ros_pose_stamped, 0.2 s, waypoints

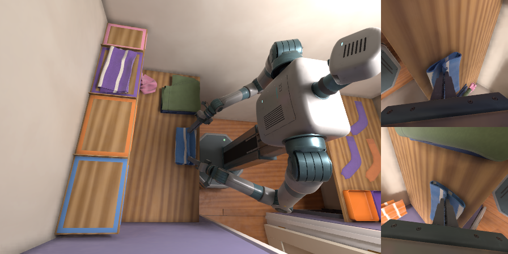R 383 -71 37, 56 47 -68, -77 -1 -64, 4. L 375 120 35, 56 -47 -68, 77 0 64, 4. Base. Camera 577 339 1202, -16 -35 -92, -98 -1 17
right_pose: {position: {x: 0.3825, y: -0.0715, z: 0.0368}, orientation: {x: -0.707, y: 0.582, z: -0.072, w: 0.395}}
right_gripper: {position: 0.0041}
left_pose: {position: {x: 0.3751, y: 0.1200, z: 0.0351}, orientation: {x: 0.704, y: 0.588, z: 0.072, w: 0.393}}
left_gripper: {position: 0.0042}
base: {forward: 0.0000, left: 0.0000, turn_left: 0.000}

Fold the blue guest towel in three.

right_pose: {position: {x: 0.3825, y: -0.0715, z: 0.0367}, orientation: {x: -0.707, y: 0.582, z: -0.073, w: 0.396}}
right_gripper: {position: 0.0000}
left_pose: {position: {x: 0.3750, y: 0.1200, z: 0.0353}, orientation: {x: 0.704, y: 0.587, z: 0.073, w: 0.393}}
left_gripper: {position: 0.0000}
base: {forward: -0.0001, left: -0.0002, turn_left: 0.000}
